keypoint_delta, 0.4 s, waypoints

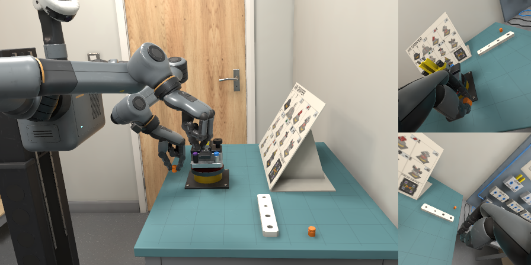R -14 247 736, 0 100 -1, 94 0 -35, 0, tips 14 42 122, 24 51 125, 6 44 68, -13 41 61. L -99 386 960, 1 100 0, -98 1 -18, 0, tips 14 -34 123, 24 -57 125, 6 -44 64, -13 -42 57. Base. Camera 467, -2 28 96, 100 6 0

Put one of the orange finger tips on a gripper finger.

R500500501501499500501499500t502502499i500498499m500500500r500500500 L541410520498500500498500500t506481493i498519491m500500500r500501501 B500500500
